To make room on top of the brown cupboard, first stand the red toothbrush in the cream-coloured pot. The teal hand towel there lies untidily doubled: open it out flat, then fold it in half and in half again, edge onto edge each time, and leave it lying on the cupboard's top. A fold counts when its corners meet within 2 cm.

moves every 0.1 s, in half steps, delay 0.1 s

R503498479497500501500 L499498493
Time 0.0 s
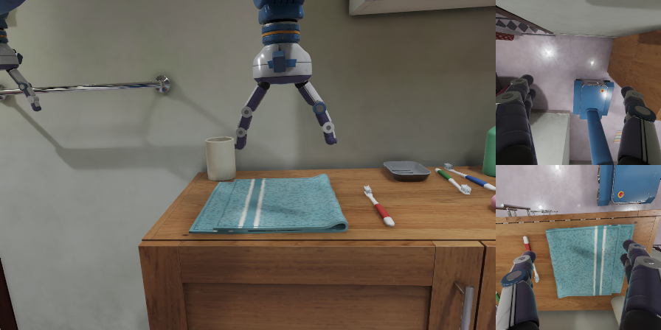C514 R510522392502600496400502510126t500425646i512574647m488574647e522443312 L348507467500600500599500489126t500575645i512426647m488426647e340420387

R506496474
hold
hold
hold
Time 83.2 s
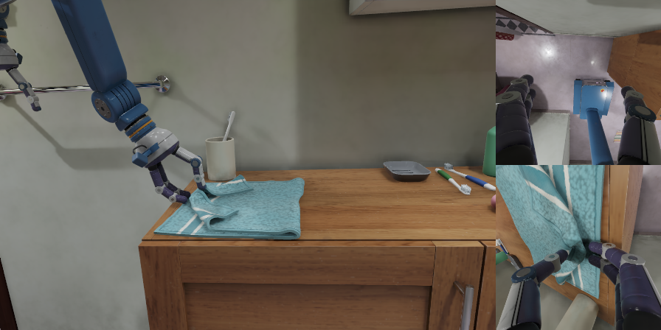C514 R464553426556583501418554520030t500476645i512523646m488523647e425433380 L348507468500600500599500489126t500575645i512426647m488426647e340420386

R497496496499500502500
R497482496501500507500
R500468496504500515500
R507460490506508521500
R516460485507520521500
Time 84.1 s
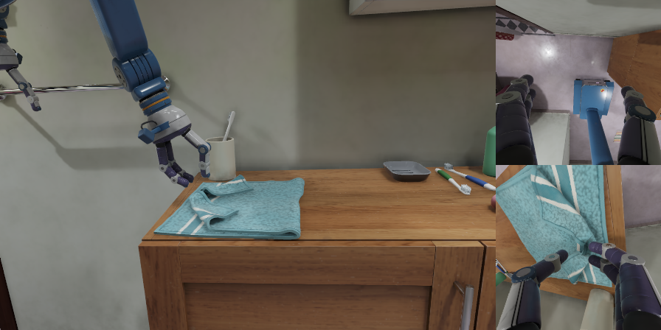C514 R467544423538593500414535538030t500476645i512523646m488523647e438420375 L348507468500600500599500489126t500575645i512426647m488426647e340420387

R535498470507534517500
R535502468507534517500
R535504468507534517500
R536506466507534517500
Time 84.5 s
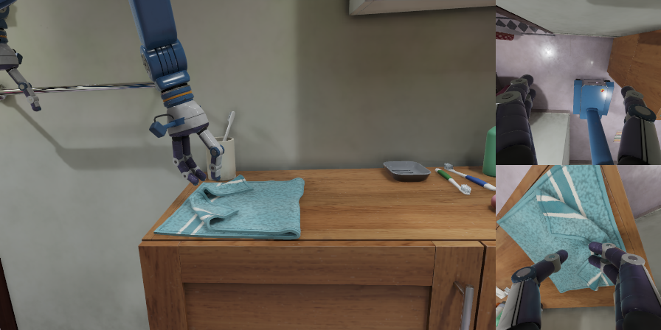C514 R474543418524597497423522560030t500476645i512523646m488523647e455417372 L348507468500600500599500489126t500575645i512426647m488426647e340420387

R536506466507534517500
R537506465506534516500
R537506465506534516500
R534504466505532513500
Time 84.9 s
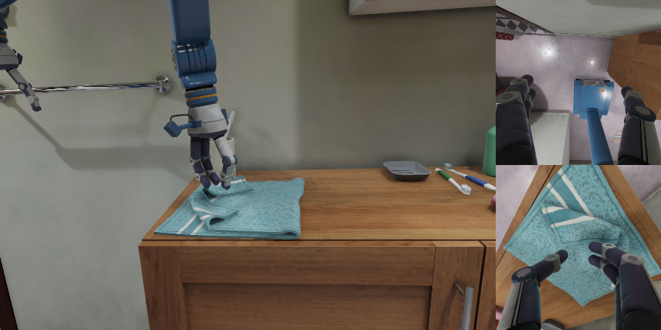C514 R481545411509600498440507579030t500476645i512523646m488523647e480418363 L348507468500600500599500489126t500575645i512426647m488426647e340420387

R526502470504524511500
R518502476502516505500
hold
R505498489500502500500
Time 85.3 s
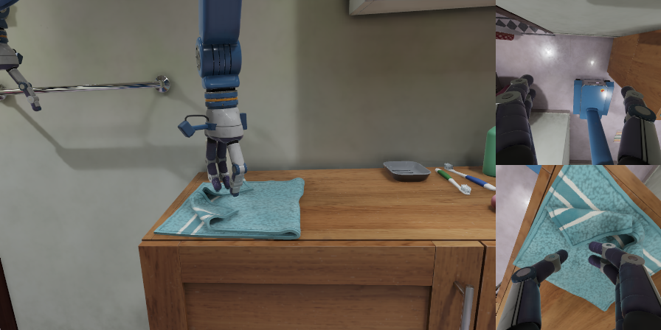C514 R485546408501600500451501587030t500476645i512523646m488523647e489420357 L349507467500600500599500489126t500575645i512426647m488426647e340420387

hold
hold
R511506487499506497500
R514514485499512497500
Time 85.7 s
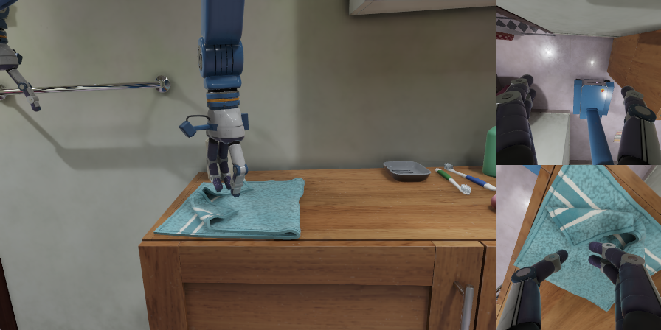C514 R485546408501600500452500588030t500476645i512523646m488523647e490420357 L348507468500600500599500489126t500575645i512426647m488426647e340420387

R511526483500514500500
R503534479500514500500
R487534476500510500500
R473526473
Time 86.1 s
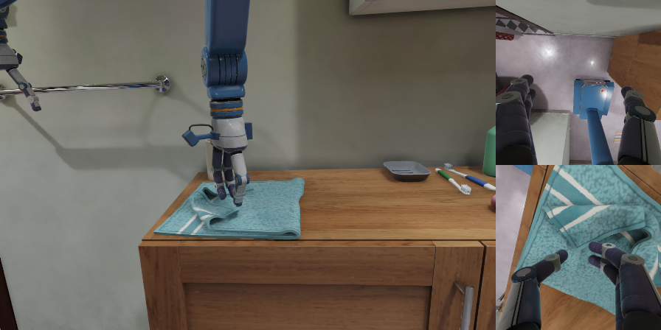C514 R486551406501600500460501592030t500476645i512523646m488523647e492424358 L348507468500600500599500489126t500575645i512426647m488426647e340420386

R460512472
R457504470
R463498471
R472498475
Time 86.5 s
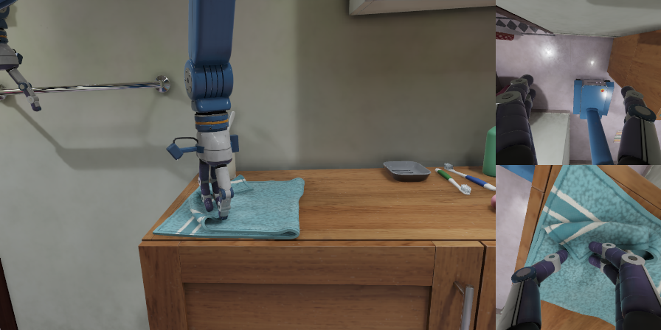C514 R478555403501600500461501592030t500476645i512523646m488523647e484422364 L348507468500600500599500489126t500575645i512426647m488426647e340420386

R485500480
hold
Ri500500501
hold
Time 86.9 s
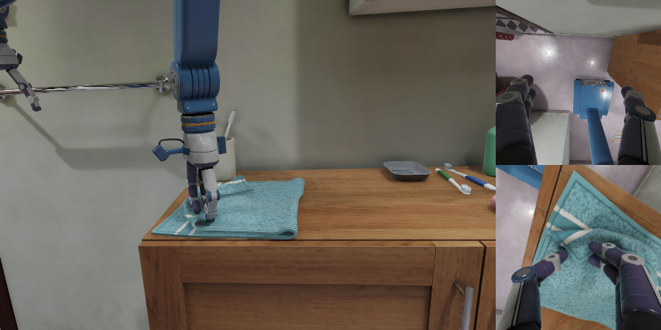C514 R474555401501600500461501592030t500476645i512523646m488523647e481422365 L348507468500600500599500489126t500575645i512426647m488426647e340420386

R503498486
R490494480
R476490473
R464490469
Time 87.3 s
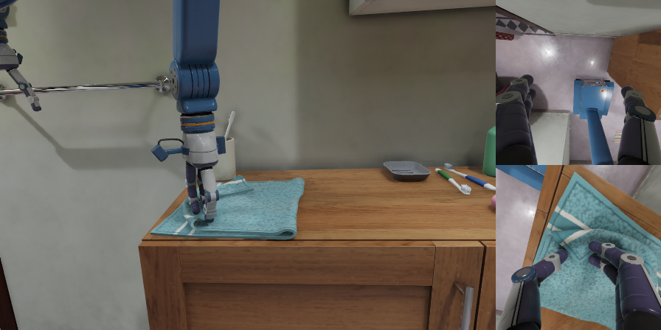C514 R473555401500600500461500592030t500476645i512523647m488523647e481421365 L348507468500600500599500489126t500575645i512426647m488426647e340420386

R459490469i500500499
R460486472
R464478474
R475466479
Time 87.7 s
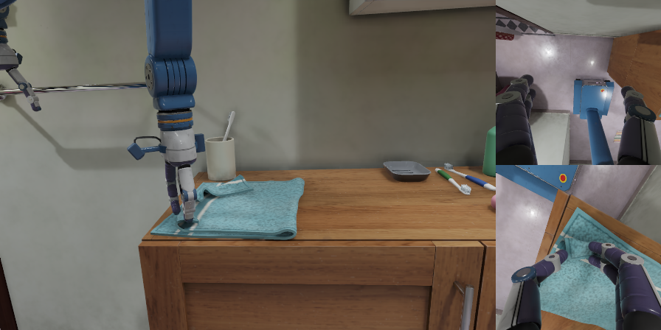C514 R464552397501600499462501592030t500476645i512523647m488523647e469416367 L348507468500600500599500489126t500575645i512426647m488426647e340420386

R487458485502500501500
R505460503502508501500
R524468523502520501500
R541476540500530500500
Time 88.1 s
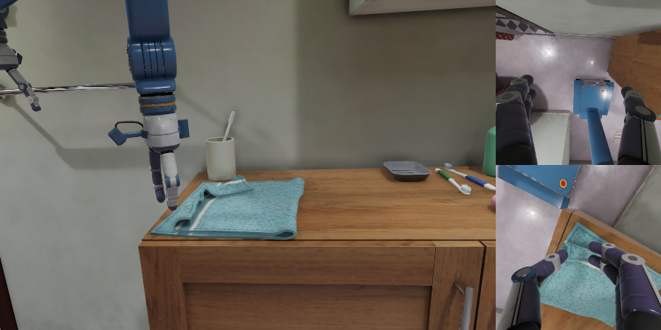C514 R459545396501600500463500593030t500476645i512523646m488523647e461410363 L348507467500600500599500489126t500575645i512426647m488426647e340420387

R549482550500534500500
R553490557500536500500
R551496556500536500500
R553502557501538498500
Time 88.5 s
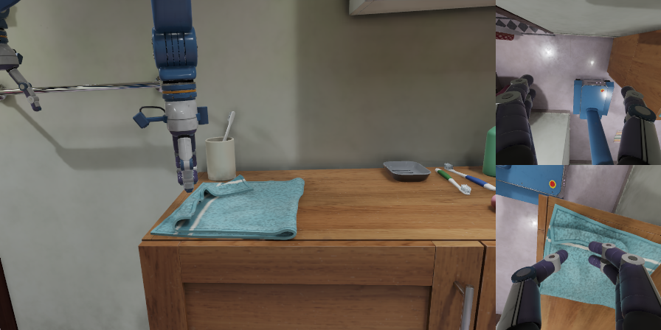C514 R468541407500600500485500599030t500476645i512523646m488523647e470411362 L348507468500600500599500489126t500575645i512426647m488426647e340420386

R552506554501538498500
R552508554501536498500
R551508556501536498500
R550506553501534498500
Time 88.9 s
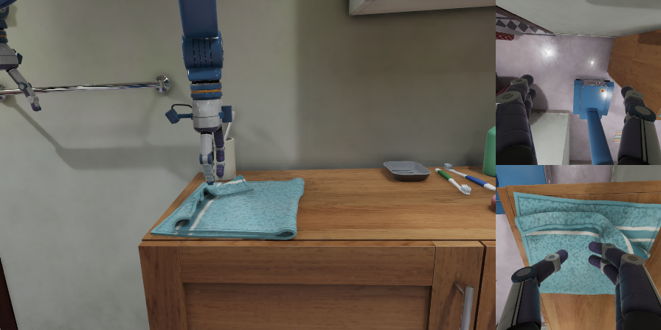C514 R479543421500600500514500599030t500476645i512523646m488523647e477420367 L348507468500600500599500489126t500575645i512426647m488426647e340420386

R544504548501532498500
R533502534501524498500
R524502520504516497500
R514500507504508497500
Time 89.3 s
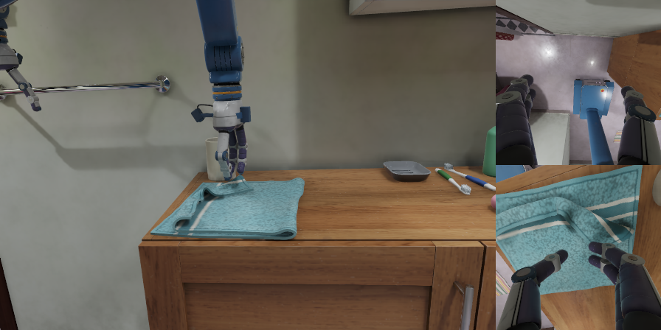C514 R486544430500600499533501595030t500476645i512523646m488523647e478425370 L348507468500600500599500489126t500575645i512426647m488426647e340420386

R507498499501504498500
hold
hold
R513504504500506500500
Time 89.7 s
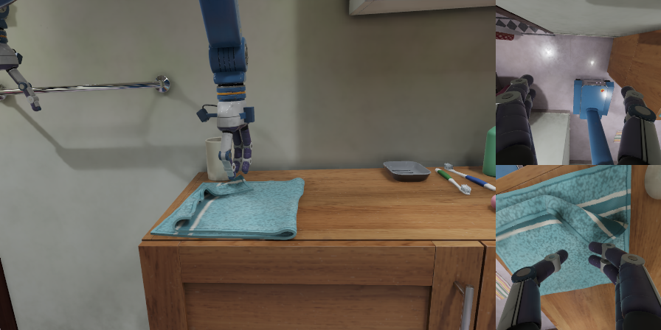C514 R488544431500600500536500593030t500476645i512523646m488523647e478427371 L348507468500600500599500489126t500575645i512426647m488426647e340420386

R525512517500514500500
R535520524500520500500
R536524526501522498500
R517530524501522498500
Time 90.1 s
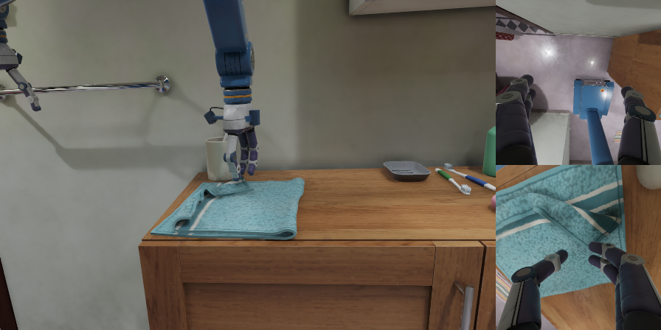C514 R492547435500600500543500590030t500476645i512523646m488523647e479431373 L348507468500600500599500489126t500575645i512426647m488426647e340420386

R494534522501520498500
R473526520503518499500
R460512523504514500500
R454502522507512499500
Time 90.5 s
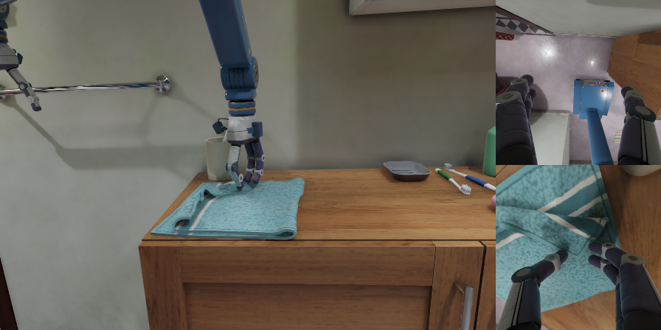C514 R492554441500600500556500583030t500476645i512523646m488523647e476439378 L348507468500600500599500489126t500575645i512426647m488426647e340420386

R451498523509510500500
R449494518513510500500
R448492510516508499500
R446492505516506499500
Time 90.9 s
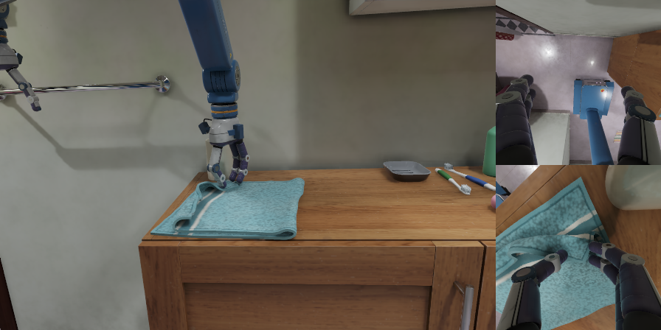C514 R482554447501600506562495578030t500476645i512523646m488523647e469439381 L348507468500600500599500489126t500575645i512426647m488426647e340420386

R445492504514504498500
R443492503512502499500
R446490501
R455478496504496500500
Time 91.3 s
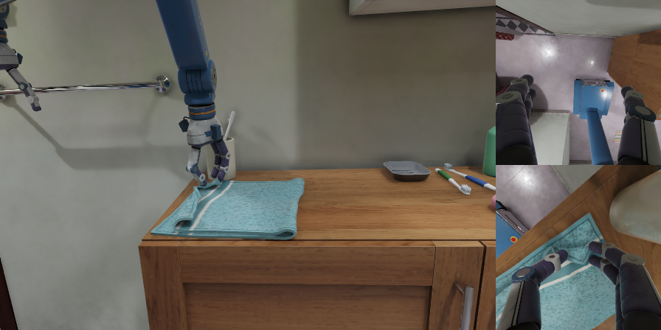C514 R470553449502599516564486575030t500476645i512523646m488523647e461434381 L348507468500600500599500489126t500575645i512426647m488426647e340420386

R466462492503490499500
R484454488500486500500
R506456483496484498500
R541468475492476498500
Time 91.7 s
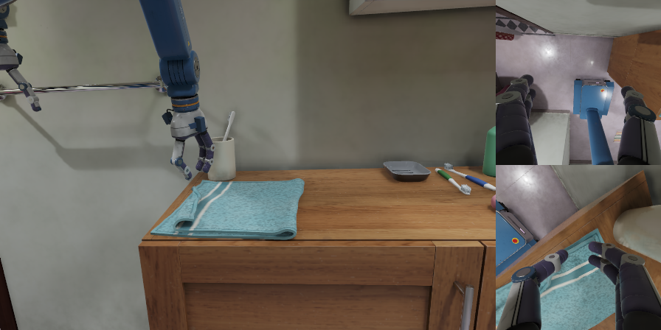C514 R463547449502598518560485579030t500476645i512523646m488523647e455428379 L348507468500600500599500489126t500575645i512426647m488426647e340420387

R574478471487470498500
R595490477485466499500
R601498493486468497500
R598506510486468497500
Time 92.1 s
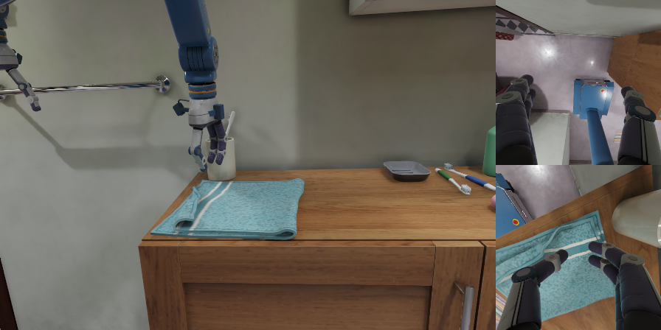C514 R475542444500599511543490590030t500476645i512523646m488523647e466426376 L348507468500600500599500489126t500575645i512426647m488426647e340420386

R584510519487470496500
R565510516489476495500
R544508510493484497500
R521502502
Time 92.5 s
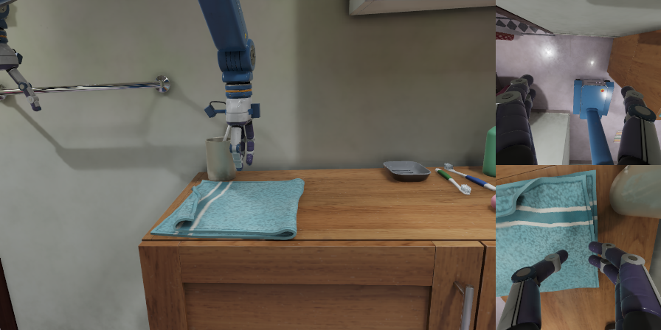C514 R493545448500600501522499598030t500476645i512523646m488523647e475440379 L348507468500600500599500489126t500575645i512426647m488426647e340420386

hold
R502496492501500498500
hold
R501498494
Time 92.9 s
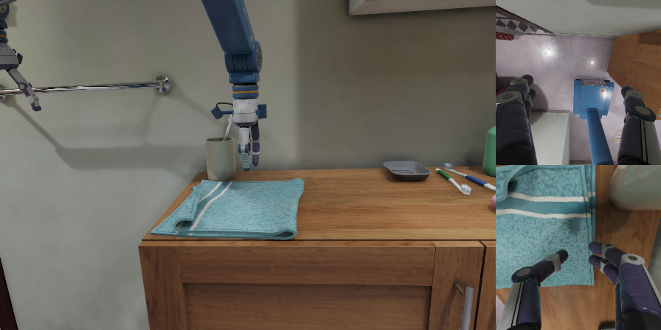C514 R495545449500600500519500598030t500476645i512523646m488523647e475441379 L348507467500600500599500489126t500575645i512426647m488426647e340420386

hold
hold
hold
R501498494
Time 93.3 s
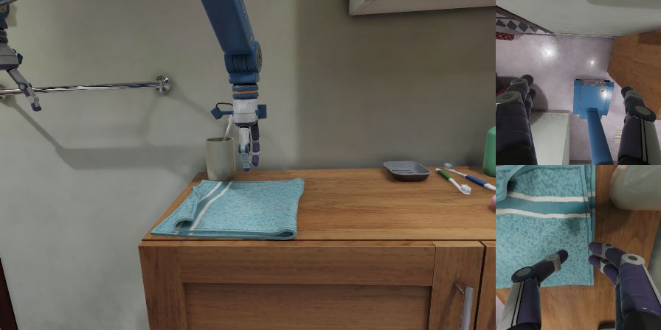C514 R495545449500600500519500598030t500476645i512523646m488523647e475441379 L348507468500600500599500489126t500575645i512426647m488426647e340420386

hold
hold
hold
R495498473t500488500i500512500m500513500
